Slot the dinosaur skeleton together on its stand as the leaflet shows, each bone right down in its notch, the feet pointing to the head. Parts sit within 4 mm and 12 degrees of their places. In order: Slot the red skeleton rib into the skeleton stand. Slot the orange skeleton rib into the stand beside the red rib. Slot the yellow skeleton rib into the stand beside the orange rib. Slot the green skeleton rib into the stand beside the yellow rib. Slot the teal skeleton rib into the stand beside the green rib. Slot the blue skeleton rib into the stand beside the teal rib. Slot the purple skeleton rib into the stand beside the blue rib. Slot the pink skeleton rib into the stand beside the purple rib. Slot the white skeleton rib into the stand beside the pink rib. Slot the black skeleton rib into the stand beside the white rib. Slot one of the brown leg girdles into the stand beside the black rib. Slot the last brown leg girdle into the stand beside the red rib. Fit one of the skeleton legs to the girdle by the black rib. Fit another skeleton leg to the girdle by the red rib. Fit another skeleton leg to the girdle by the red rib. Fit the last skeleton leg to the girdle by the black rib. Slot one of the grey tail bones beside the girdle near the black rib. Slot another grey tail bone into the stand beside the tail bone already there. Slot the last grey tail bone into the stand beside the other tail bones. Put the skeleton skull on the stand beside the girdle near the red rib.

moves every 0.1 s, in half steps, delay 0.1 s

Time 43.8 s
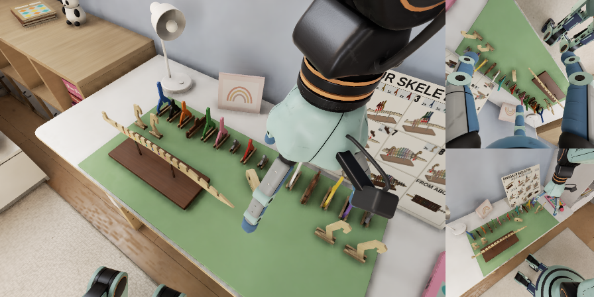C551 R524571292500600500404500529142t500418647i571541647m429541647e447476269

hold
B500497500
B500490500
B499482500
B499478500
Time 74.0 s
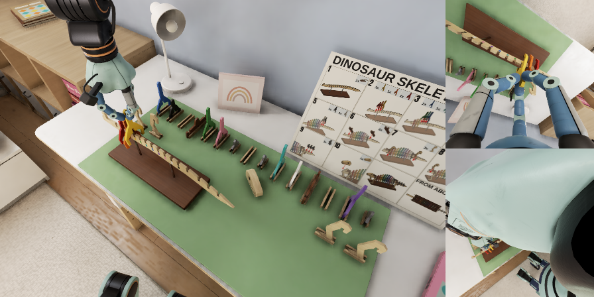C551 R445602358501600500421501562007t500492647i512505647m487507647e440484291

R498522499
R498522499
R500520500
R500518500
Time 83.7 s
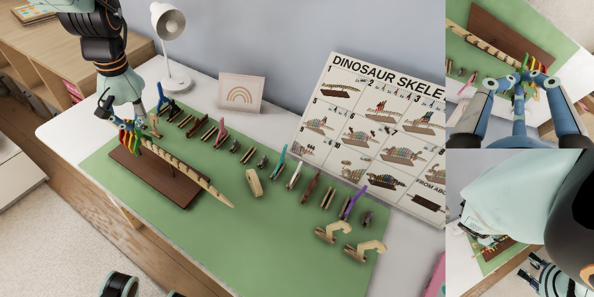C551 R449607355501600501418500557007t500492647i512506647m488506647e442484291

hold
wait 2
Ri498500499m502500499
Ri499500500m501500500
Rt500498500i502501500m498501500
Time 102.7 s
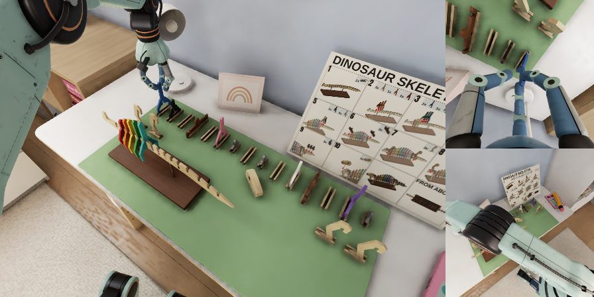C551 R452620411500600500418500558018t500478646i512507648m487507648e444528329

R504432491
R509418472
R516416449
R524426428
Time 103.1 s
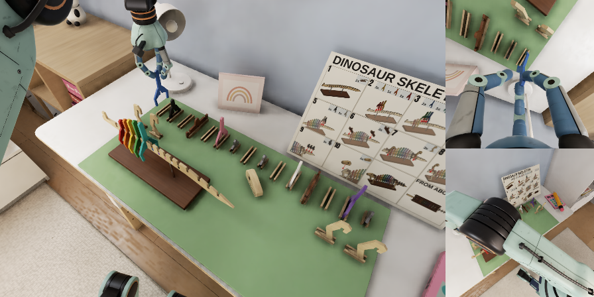C551 R453605408500600500418500558018t500478646i512507648m487507648e444519324

R529440414
R534456405
R537468400
R538476399
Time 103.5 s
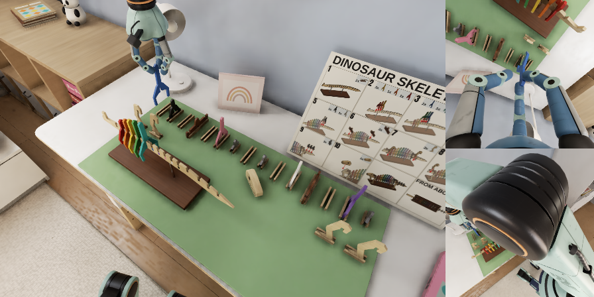C551 R459592390500600501418500558018t500478646i512507648m487507648e446499309

R534478398498502499500
R521480396
R506482392
R479492402
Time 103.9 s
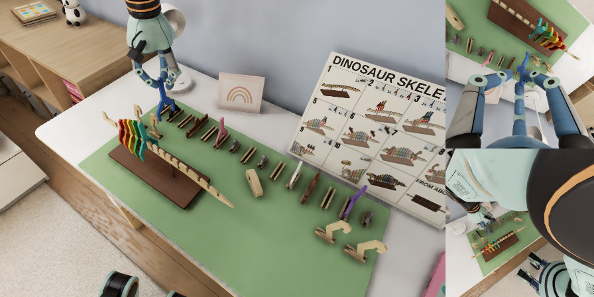C551 R466587367500600501419500558018t500478646i512507648m487507648e446485291

R458510416
R460538443
R477558470
R491552488
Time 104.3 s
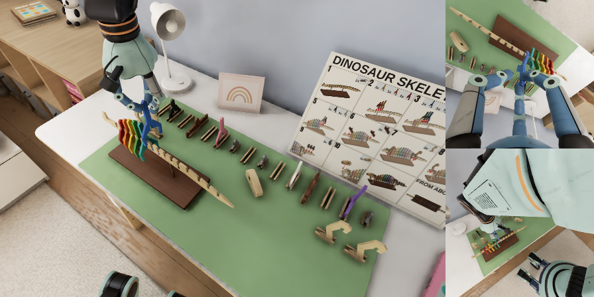C551 R460589349501600501419500558018t500478646i512507648m487507648e443478279

R498532496
R498514499
R500504500
hold
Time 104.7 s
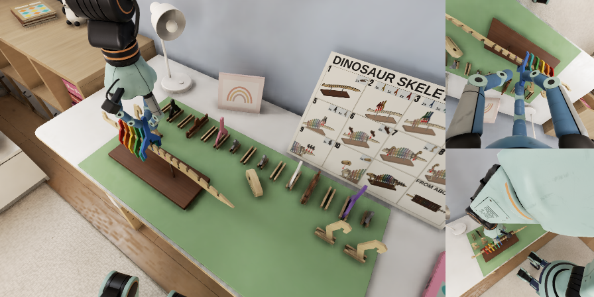C551 R458597348501600500419500558018t500478646i512507648m487507648e443479282

hold
hold
R499502502
R496504505501502496500
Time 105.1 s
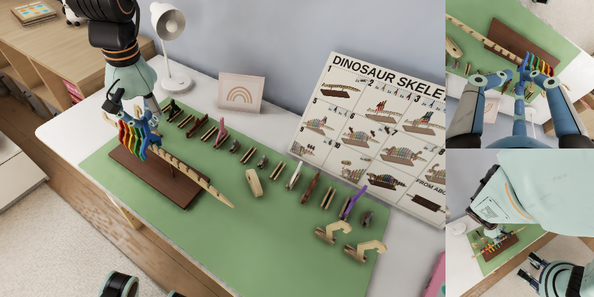C551 R458597348501600500419500558018t500478646i512507648m487507648e443479282

R496506505
R498506503
R500512500
R501518498
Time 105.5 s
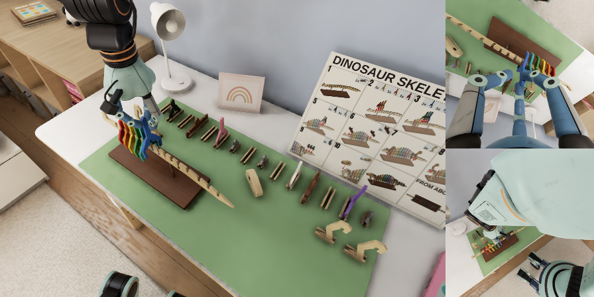C551 R458598349503600501419502559018t500478646i512507648m487507648e443480283

R500520500
R499522502
R499520502
R502518501
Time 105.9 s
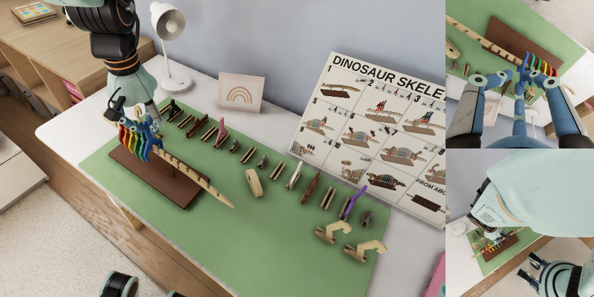C551 R458602349502600501419502559018t500478646i512507648m487507648e444481286

R502512501
R500508500
hold
hold
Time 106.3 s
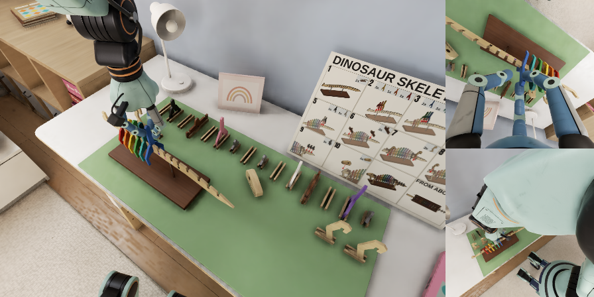C551 R458605349502600501419502559018t500478646i512507648m487507648e444482287

hold
Ri498500499m502500499
Ri499500500m501500500
Rt500498500i502501500m498501500
Rt500495500i504502500m496502500
Rt500493500i511507499m489507499
Rt500498500i509506499m491506499
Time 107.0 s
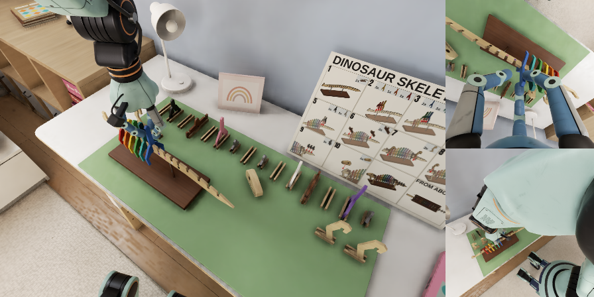C551 R458606349502600501419502559022t500475647i514507648m485508648e444482287

Rt500503500i505504499m495504499
Rm499501499
R500490500t500502500m501500499
R500474500
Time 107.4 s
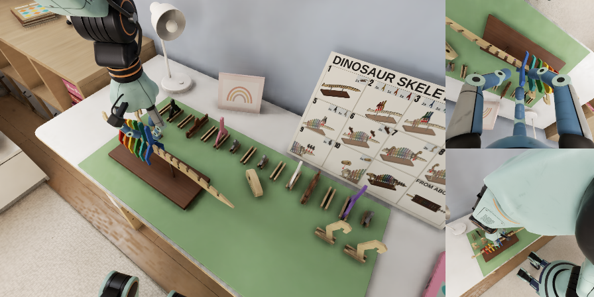C551 R458606349503600501419502559035t500474647i522513647m478513647e444482287

R514460495
R537450490
R564458485
R586486479
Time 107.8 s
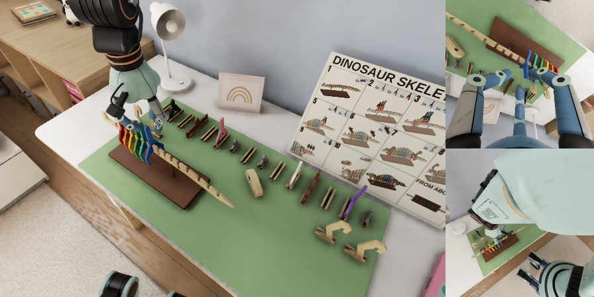C551 R462597348502600501419501559033t500475647i522513647m479513646e444479282

R595510476
R599518474
R600518473
R596516475
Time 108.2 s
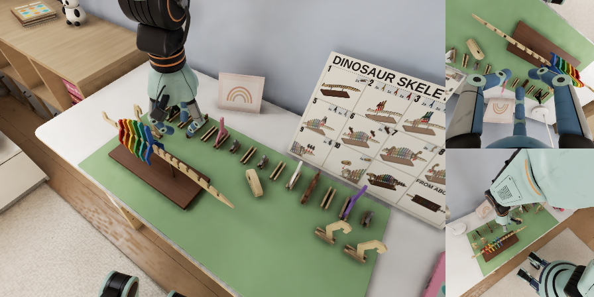C551 R482597343502600501419501559033t500475647i522513647m479513646e449480282

R598516476500500500500
R600516477
R602516477
R598514476
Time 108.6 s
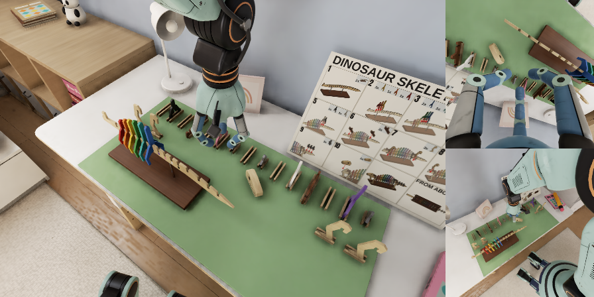C551 R501600338501600501419500559033t500475647i522513647m479513646e459484285

R601514476498500499500
R601514476
R602516474
R601516476
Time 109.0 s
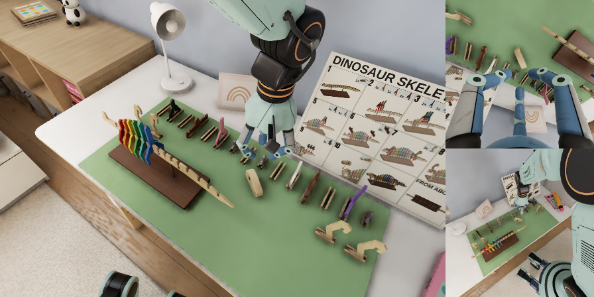C551 R523603332500600500419500559033t500475647i522513647m479513646e471490287

R601518476500498500500
R601516476
R599516474
R599518474
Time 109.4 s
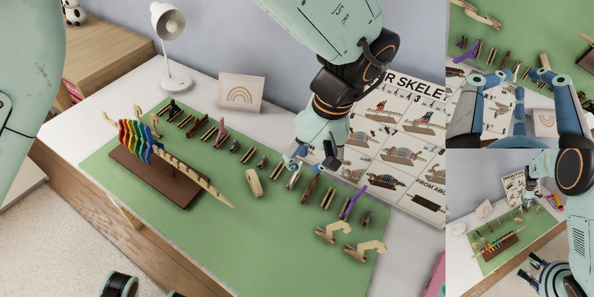C551 R545607327500600500419500558033t500475647i522513647m479513646e484500288

R598516476
R602516477
R591516478
R576520482500500500500
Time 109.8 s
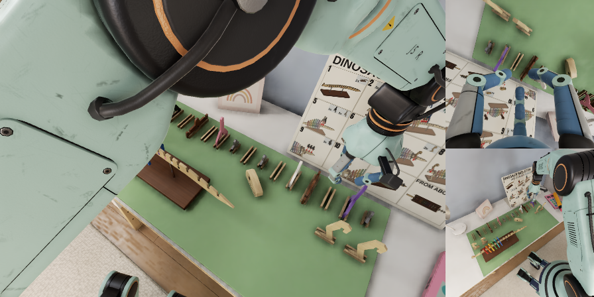C551 R570611321500600500419500558033t500475647i522513647m479513646e499513286

R548520489
R524516495
R507510500
hold
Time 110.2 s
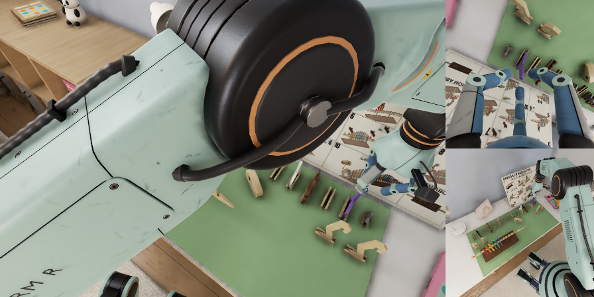C551 R582615318499600500419499558033t500475647i522513647m479513646e507525285

hold
hold
hold
hold
R499512504t500502499i498498499m502498499
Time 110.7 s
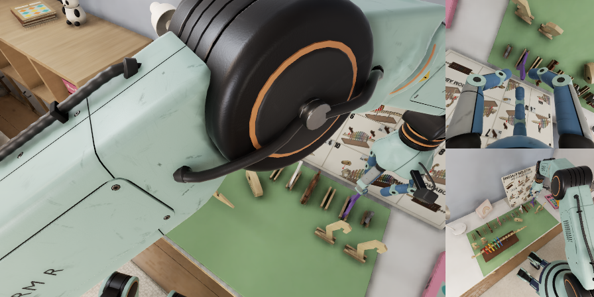C551 R582616318500600500419500558033t500475647i522513647m479513646e507525285

R500524507t500505498i493496497m506496497
R501528506t500501500i498499500m501499500
R502524501t500503499i496498499m504498499
R500516500t500499502i502501502m499501502
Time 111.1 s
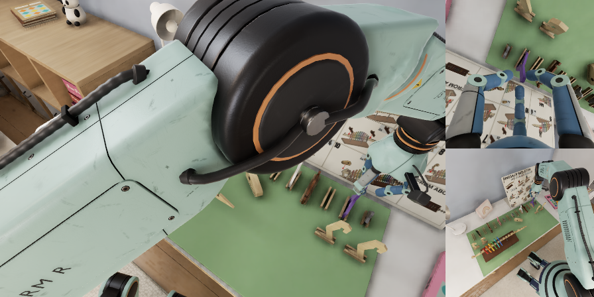C551 R582619319500600500419500558026t500478645i518510645m482510645e508527286

Rt500501500i498499500m502499500
Rt500498501i502501501m498501501
Rt500499500
Ri498498500m503498500
Ri498498500m503499500
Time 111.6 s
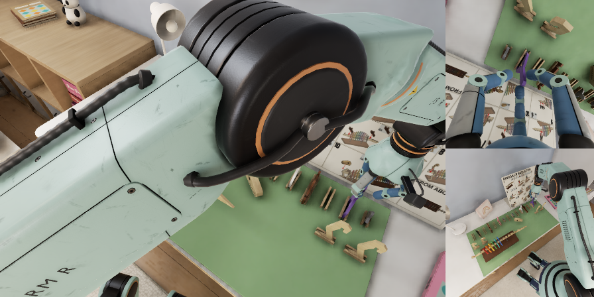C551 R582622319500600500419500558027t500478646i518511646m482511646e508528286

Ri497499500m503499500
Ri497499500m503498500
hold
Ri498498500m502498500
Ri498498500m503498500
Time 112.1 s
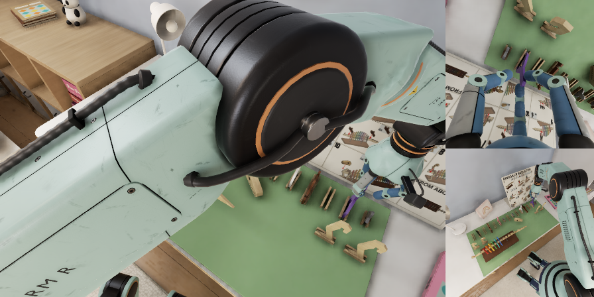C551 R582622319500600500419500558021t500477646i515509646m486508646e508528286

Ri497498500
Rm503499500
Ri497500500m503499500
Ri497500500
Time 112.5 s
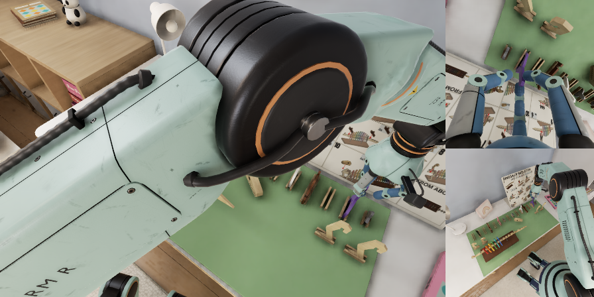C551 R582621319500600500419500558018t500477646i513507647m487507647e508528286

Ri496501500m503500500
Rm504500500
R500498500i495500499
R500488500m504499499
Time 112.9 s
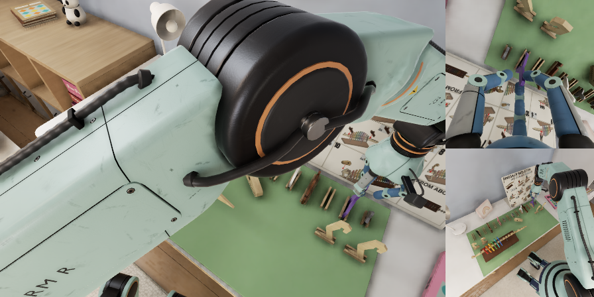C551 R582621319500600500419500558018t500478646i513508648m488507648e508528286

R497474500
R493452502
R483438502
R453436510
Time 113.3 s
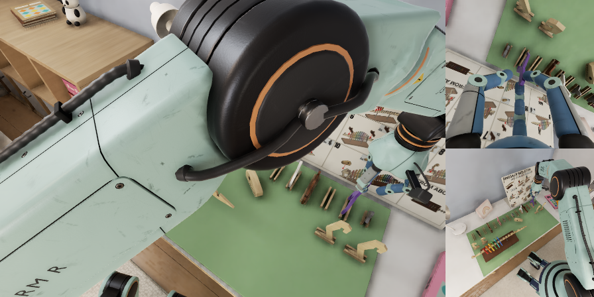C551 R581615319500600500419500558018t500478646i513508648m488507648e506525286

R422444517
R404458521
R397472520
R394482521
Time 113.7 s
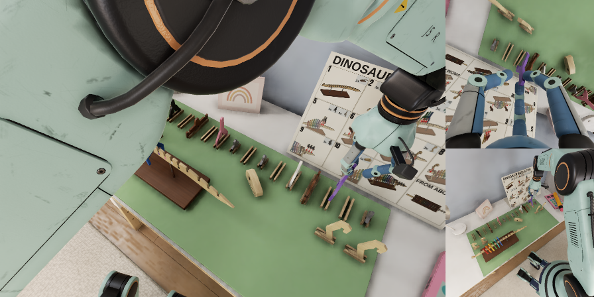C551 R566603322500600500419500558018t500478646i513508648m488507648e494508286

R395484524
R394486525
R396486525
R395486524
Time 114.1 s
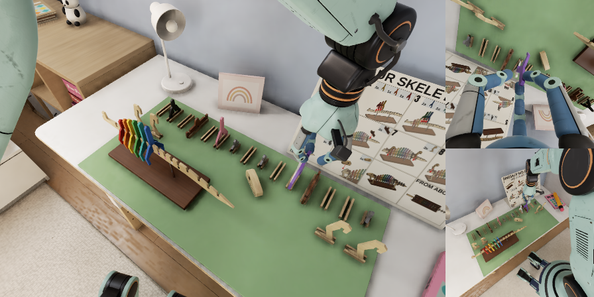C551 R543600327500600500419500558018t500478646i513508648m488507648e479495286

R398486523
R396484525
R396486525
R395484524
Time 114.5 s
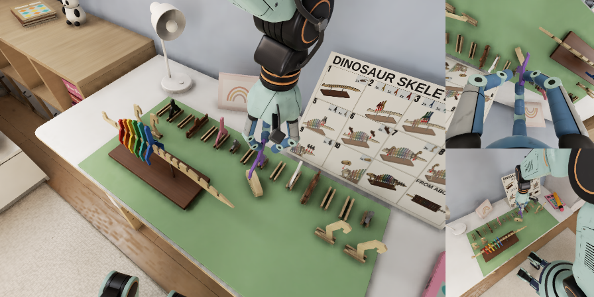C551 R520597333500600500419500558018t500478646i513508648m488507648e465486285

R395482524
R393480522502500501500
R397480520
R397482520
